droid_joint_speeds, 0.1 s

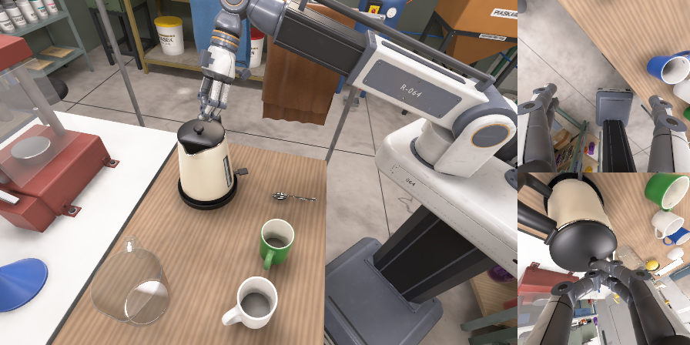R joints 47 105 156 32 -95 -132, 546 -517 271, 48 26 -84, -7 96 26, 0, tips 0 0 142, 12 -2 144, -12 -2 144. L joints 0 103 230 0 -103 90, 684 169 232, 0 0 -100, 0 -100 0, 126, tips 0 75 145, 12 -74 147, -12 -74 147. Torso joints 680. Camera 733 -58 621, -41 -53 -74, -83 55 7

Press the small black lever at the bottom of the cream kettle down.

[0.17, -0.07, -0.192, -0.13, 0.07, -0.23, 1.00, 0.000, 0.000, 0.000, 0.000, 0.000, 0.000, 0.000, 0.000, 0.000, 0.00, 0.00, 0.001, 0.00, 0.00, 0.00, 0.00, 0.000, 0.000, 0.000, 0.000, 0.000, 0.000, 0.000, 0.000, 0.000, 0.000]
